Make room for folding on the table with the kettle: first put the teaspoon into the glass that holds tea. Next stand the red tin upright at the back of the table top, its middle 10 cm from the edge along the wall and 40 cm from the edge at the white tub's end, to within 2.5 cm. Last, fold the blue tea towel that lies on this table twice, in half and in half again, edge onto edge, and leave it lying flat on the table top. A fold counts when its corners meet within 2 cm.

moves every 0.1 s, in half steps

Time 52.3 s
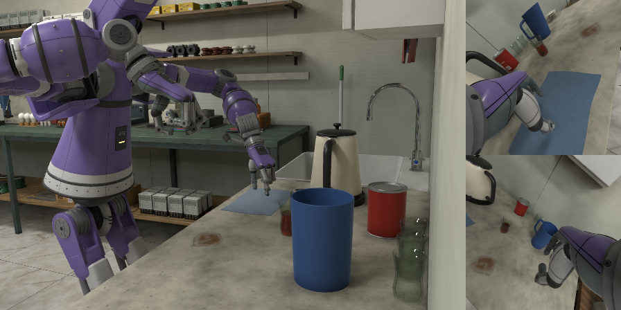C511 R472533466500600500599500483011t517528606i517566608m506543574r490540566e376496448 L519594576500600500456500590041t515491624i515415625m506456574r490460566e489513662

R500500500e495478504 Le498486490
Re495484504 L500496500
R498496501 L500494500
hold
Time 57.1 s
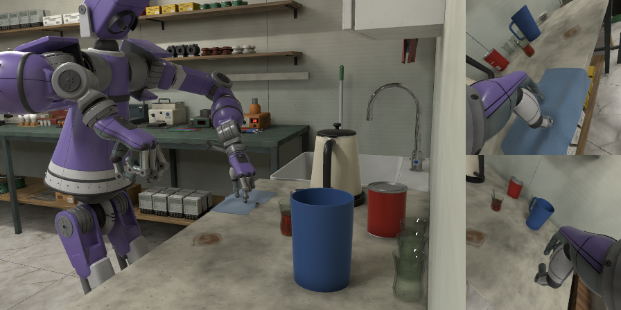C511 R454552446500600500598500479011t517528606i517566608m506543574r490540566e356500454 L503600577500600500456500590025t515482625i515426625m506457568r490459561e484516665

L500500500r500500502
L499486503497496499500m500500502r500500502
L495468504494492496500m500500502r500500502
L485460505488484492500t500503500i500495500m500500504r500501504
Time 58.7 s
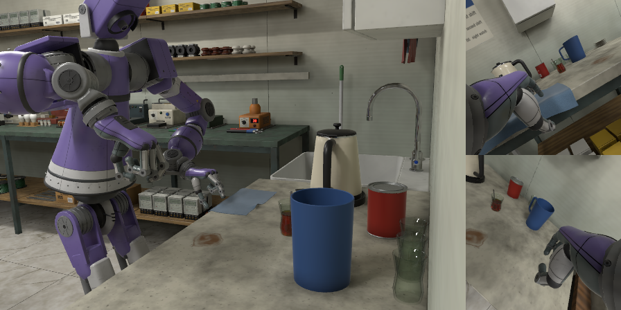C511 R454552446500600500598500479011t517528606i517566608m506543574r490540566e356500454 L481601575539582459429556543041t515492625i515414625m506456574r490460566e466539668

L517536490489500481500
L533520485495500489500
L538508482498500496500
L529500487
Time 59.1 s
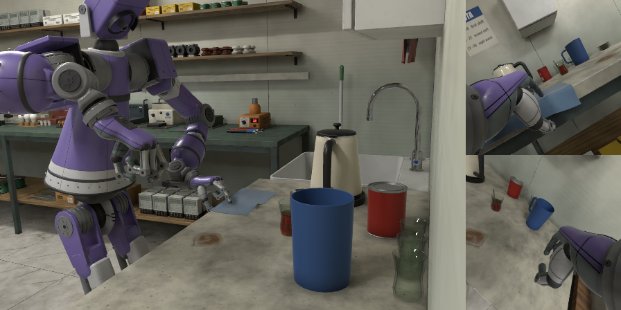C511 R454552446500600500598500479011t517528606i517566608m506543574r490540566e356500454 L488606572547576455434564539041t515492625i515414625m506456574r490460566e466544664

hold
hold
hold
L498496501t500499500i500502500
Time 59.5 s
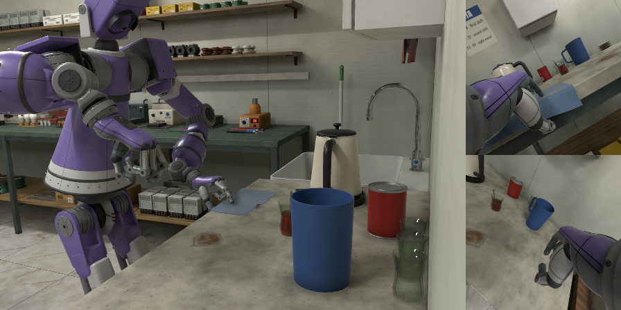C511 R454552446500600500598500479011t517528606i517566608m506543574r490540566e356500454 L488606572547576455434564539041t515492625i515414625m506456574r490460566e466544664

L496494502t500495500i500505500
L495494503i500505500
L495496503i500505500
L493494503t500497500i500505500
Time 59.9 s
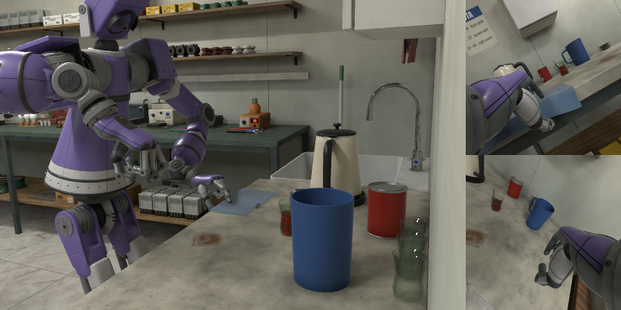C511 R454552446500600500598500479011t517528606i517566608m506543574r490540566e356500454 L487604572547576455434564539034t515487625i515421625m506456574r490460566e466544664

L493494503t500497500i500505500
L495494503t500497500i499505500
L495494503t500496500i499505500
L495494504t500496500i500505500
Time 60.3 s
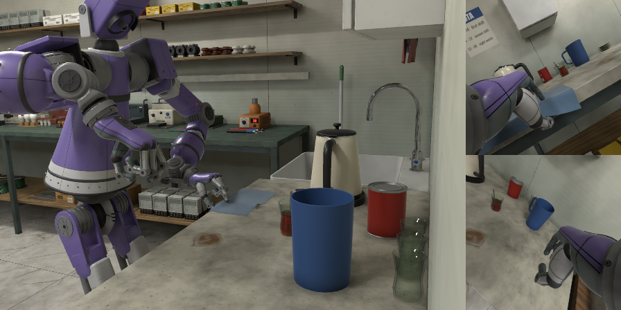C511 R454552446500600500598500479011t517528606i517566608m506543574r490540566e356500454 L486603573547576455434564539027t515483625i515427625m506456574r490460566e465543665

L495494503t500495500i500505500
L495494503t500495500i500505500
L493494503t500495500i500505500
L493494503t500495500i500505500
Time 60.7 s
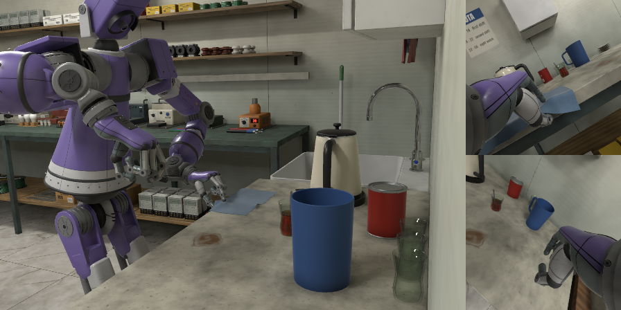C511 R454552446500600500598500479011t517528606i517566608m506543574r490540566e356500454 L484602573547576455434564539018t515477625i515433625m506456574r490460566e465542666

L495494503t500495500i500505500
L495494503t500495500i500505500
L495494503t500494500i501505500
Lt500494500i501506500
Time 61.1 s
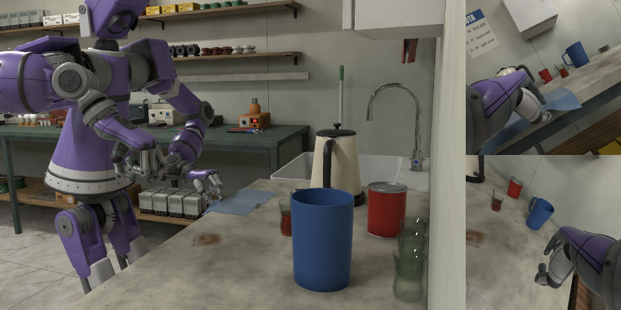C511 R454552446500600500598500479011t517528606i517566608m506543574r490540566e356500454 L483600574547576455434564539008t515471625i516439626m506456574r490460566e465542667

Lt500495500i501505500
Lt500494500i500506500
Lt500494500i500505500
Lt500494500i501506500
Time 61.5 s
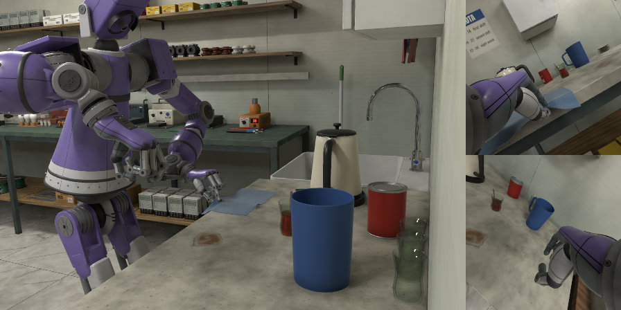C511 R454552446500600500598500479011t517528606i517566608m506543574r490540566e356500454 L483600574547576455434564539000t515464625i516446626m506456574r490460566e465542667

Lt500494499i501506499
L504492498504498505500t500494500i501506499
L507482497509498514500t500493499i501506498e517482503
L513470494515496522500t500492499
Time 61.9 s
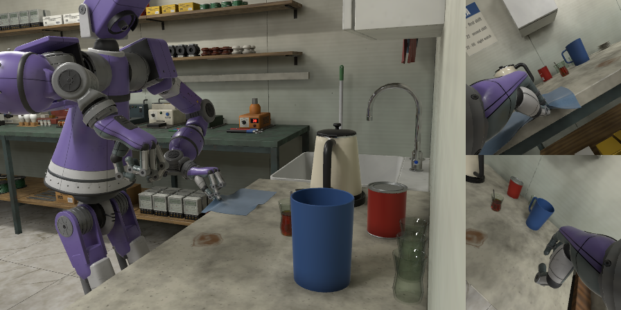C511 R454552446500600500598500479011t517528606i517566608m506543574r490540566e356500454 L484598574542581459429558541000t515463626i517448626m506456574r490460566e466540667

L515466491517494527500t501491497i501507498
L519466489519494531500t501481493i502515494m500500497r500500498
L521472488520496533500t503473490i504523490r500500497
L524478489521496532500t503472489i505524489m500500497r500500497
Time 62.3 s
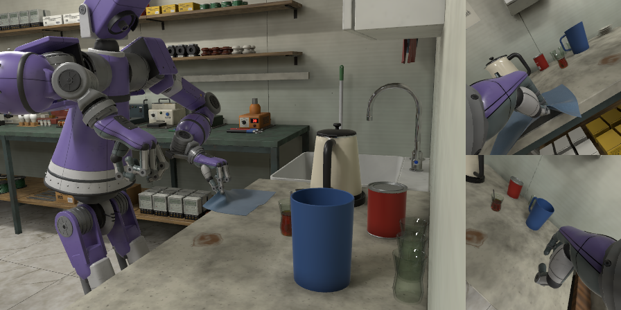C511 R454552446500600500598500479011t517528606i517566608m506543574r490540566e356501454 L488593572524593472418535545000t514461626i517450625m506456571r490460564e471535667

L525480488521496532500m500500497r500500497
L525484486520496533500m500500497r500500497
L526486486518496534500m500500497r500500497
L531490486520496535500m500500497r500500497
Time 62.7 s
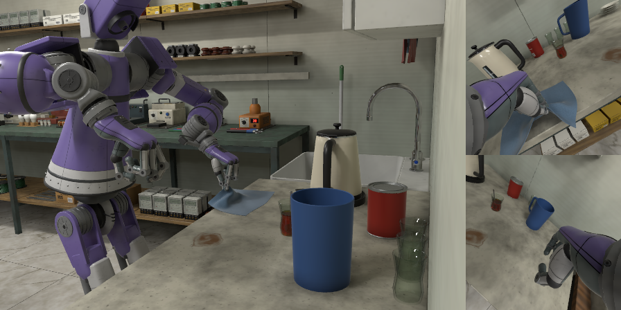C511 R454552446500600500598500479011t517528606i517566608m506543574r490540566e356501454 L492589570503599486411509545000t512460625i517453624m506456568r490460560e479531663

L533492485520496535500m500500497r500499497e546478461
L534494484520496535500m500500497
L536496483519498535500m500500497r500499498
L538502482519498535500t506474490m500499498r500499499
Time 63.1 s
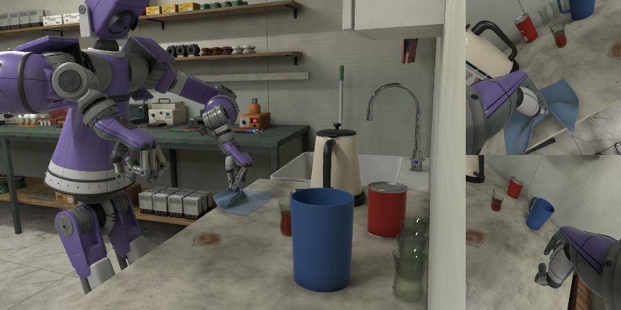C511 R454552446500600500598500479011t517528606i517566608m506543574r490540566e356500454 L499589567478598500412480543000t511460625i517452624m506456564r490459557e488528654

L540506482518498534500r500499499
L540514482517498532500m500499499r500499499
L540516482516498530500t506474490r500499499
L534516484514500525500
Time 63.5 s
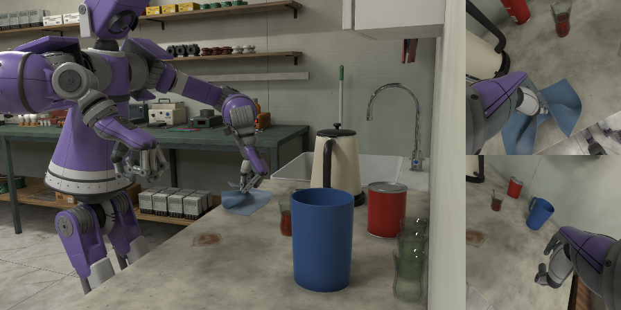C511 R454552446500600500598500479011t517528606i517566608m506543574r490540566e356500454 L506591563457589511419456538000t511459625i517452625m506455563r490457556e494528643

L524514489508500518500
L511510495
hold
hold
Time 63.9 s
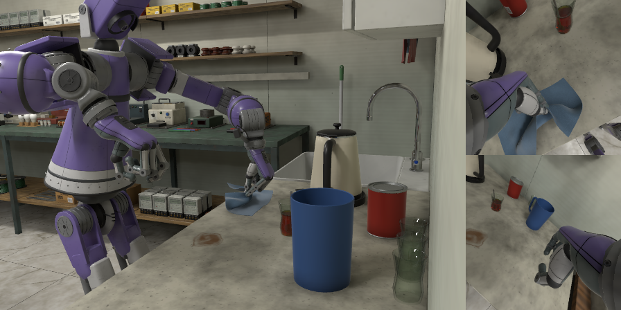C511 R454552446500600500598500479011t517528606i517566608m506543574r490540566e356500454 L508592562452587513421450537000t511459625i517452625m506455563r490457556e496528638

L500500500
hold
hold
hold
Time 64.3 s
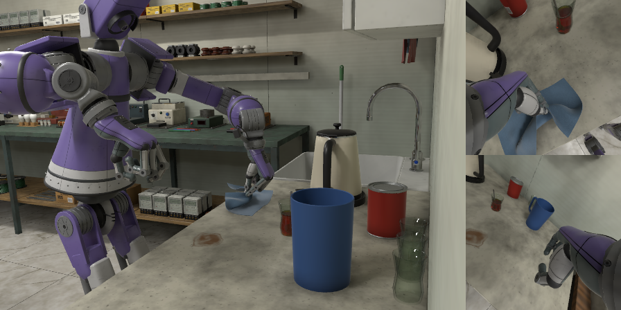C511 R454552446500600500598500479011t517528606i517566608m506543574r490540566e356500454 L509592562452587513421451537000t511458625i517452625m506455563r490457556e496528638

hold
L489494505497500495500
L478488510495500485500
L466484516489500476500
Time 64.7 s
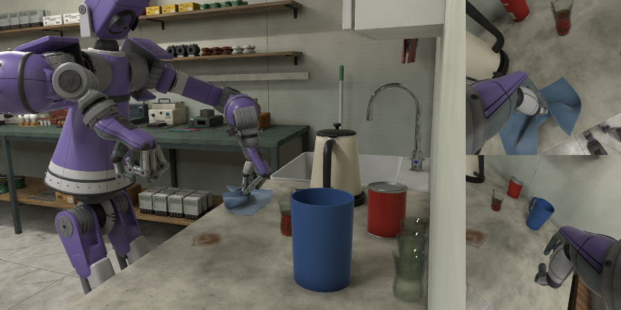C511 R455552446500600500598500479011t517528606i517566608m506543574r490540566e356500454 L506591563459590511418458538000t511459625i517452625m506455563r490457556e495528641

L458484519487500471500
L456486520483500468500
L458492519482502466500
L460498518480502467500e469500547
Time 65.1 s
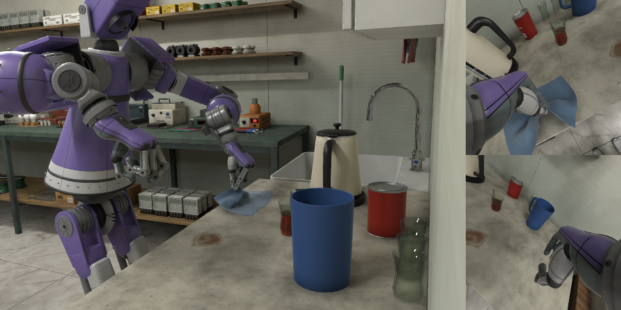C511 R454552446500600500598500479011t517528606i517566608m506543574r490540566e356500454 L498589567481598500411483542000t510459625i517452625m506455563r490457556e489528652

L462502518481502469500
L464506517480502467500
L467508515482502466500
L469510514482504466500
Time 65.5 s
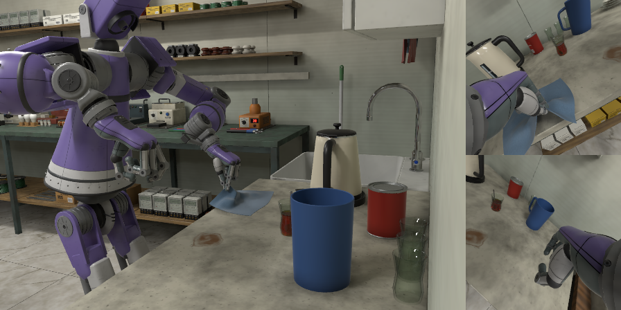C511 R454552446500600500598500479011t517528606i517566608m506543574r490540566e356500454 L492590570504599486411510544000t510459625i517452624m506455563r490457556e481530661

L471514513480504467500
L473518513480504465500
L477520513480504467500
L479522512480506467500
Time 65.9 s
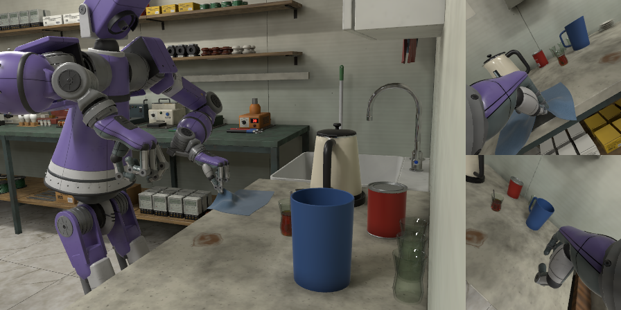C511 R454552446500600500598500479011t517528606i517566608m506543574r490540566e356500454 L487593572526592472418536544000t509458625i517453624m506455563r490457556e473534666

L481524511480506465500
L480530509479506468500
L484532508479506470500
L487528506485506476500e487524491
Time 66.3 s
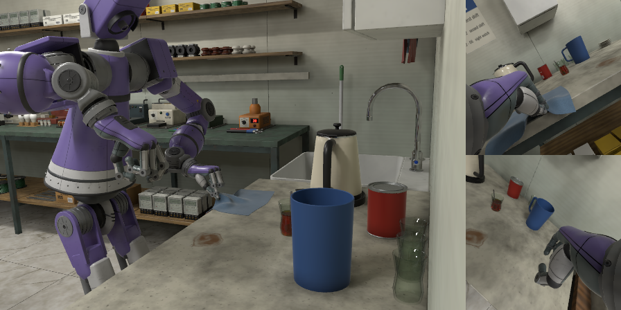C511 R454552446500600500598500479011t517528606i517566608m506543574r490540566e356500454 L484599574543580458430559540000t509458625i517453624m506455563r490457556e466540668

L491520504490504483500
L496510502494502492500
hold
hold
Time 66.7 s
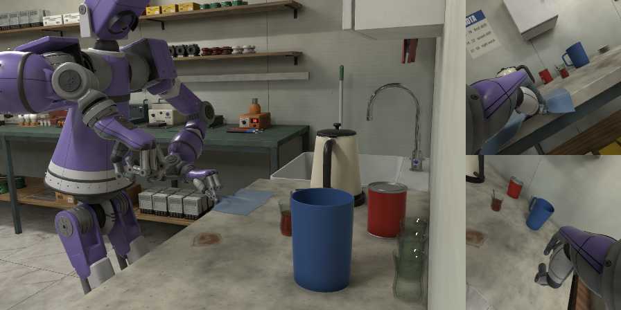C511 R454552446500600500598500479011t517528606i517566608m506543574r490540566e356500454 L483601574547576455434564539000t508457624i517454624m506455563r490457556e465542667

hold
hold
Lt509481493i503515493m500500501r500500501
Lt507503500i499493501m500501505r500501504
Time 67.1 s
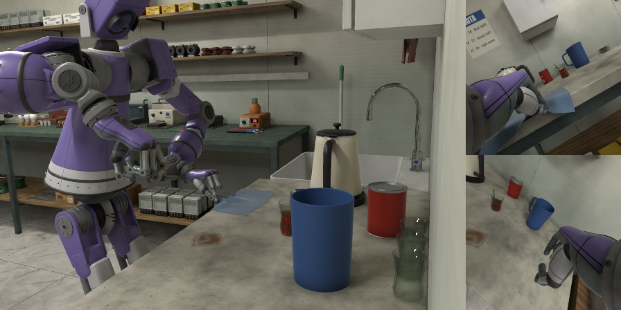C511 R454552446500600500598500479011t517528606i517566608m506543574r490540566e356500454 L483601574547576455434564539000t508457624i517454624m506455563r490457556e465542667

Lt505523502i497468503m500499507r500501505
Lt504535501i497461502m500501509r500503507
Lt505533499i499469499m500501507r500502507
Lt503518498i500485498
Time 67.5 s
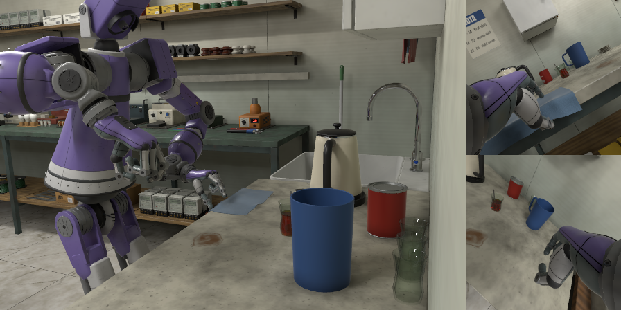C511 R454552446500600500598500479011t517528606i517566608m506543574r490540566e356500454 L483601574547576455434564539040t514492625i515416625m506456573r490460565e465542667

Lt502506498
Li500498500
Lt500499500
hold
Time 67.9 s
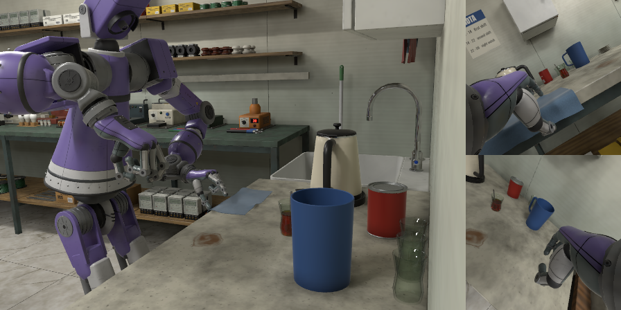C511 R454552446500600500598500479011t517528606i517566608m506543574r490540566e356500454 L483601574547576455434564539045t515494624i515412625m506456574r490460566e465542667

hold
hold
hold
hold
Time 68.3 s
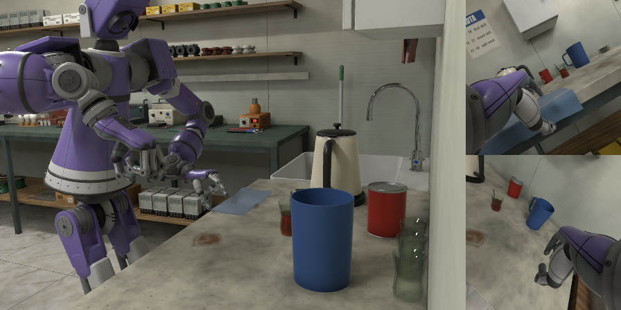C511 R454552446500600500598500479011t517528606i517566608m506543574r490540566e356500454 L483601574547576455434564539044t515493624i515412625m506456574r490460566e465542667

L496500502502502504500
L487498506502506510500
L479496512503510516500
L474494514505516524500
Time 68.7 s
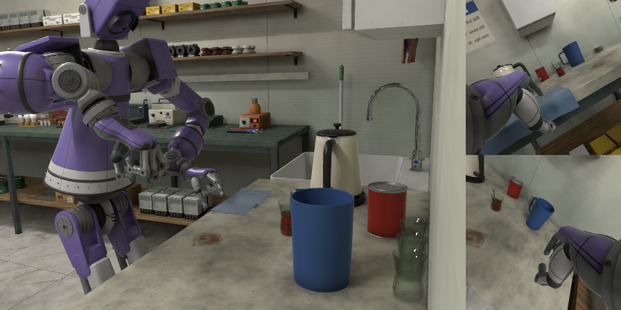C511 R454552446500600500598500479011t517528606i517566608m506543574r490540566e356500454 L480600576538580454431558544044t515493624i515412625m506456574r490460566e466539669

L483482510507516530500
L499464503511512534500
L511452495516508534500
L515450491518508534500
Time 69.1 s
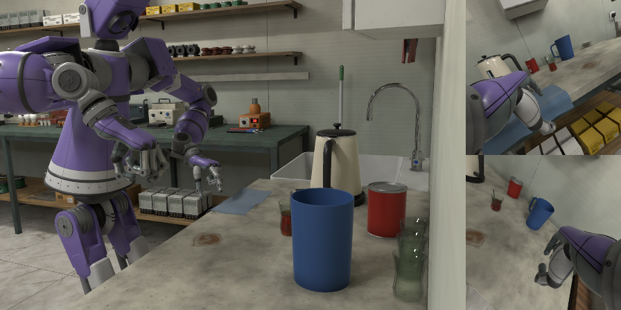C511 R454552446500600500598500479011t517528606i517566608m506543574r490540566e356500454 L479593576514591460423535554044t515493624i515412625m506456574r490460566e468527674

L528458478522510528500
L540480464525514517500
L552494450532518507500e562508447
L556504445535518504500e571512430
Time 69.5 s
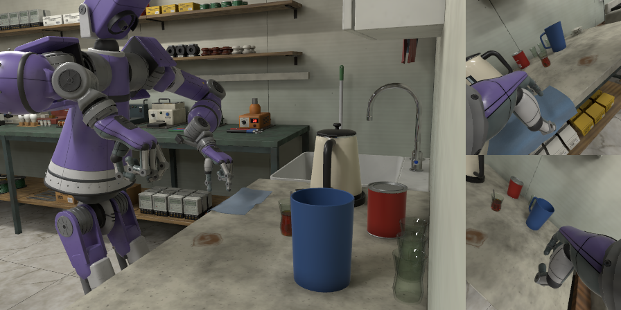C511 R454552447500600500598500479011t517528606i517566608m506543574r490540566e356500454 L487589569501598478427516567044t515493624i515412625m506456574r490460566e477523669

L557508443536518501500e572512418
L553512447533516500500e565510417
L542520458526512499500e549508429
L526532475515508500500
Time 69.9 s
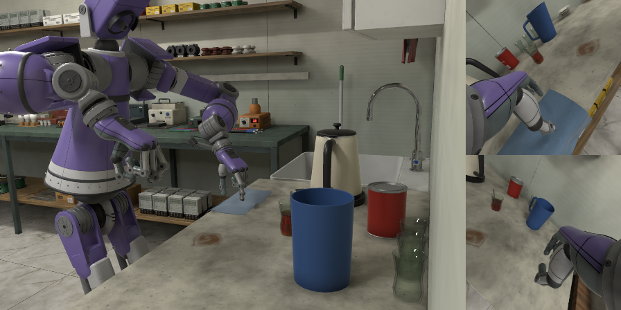C511 R455552446500600500598500479011t517528606i517566608m506543574r490540566e356500454 L497593559500600499434501575044t515493624i515412625m506456574r490460566e490525653

L511538490506504499500
L502538499
L498526501
L498514501
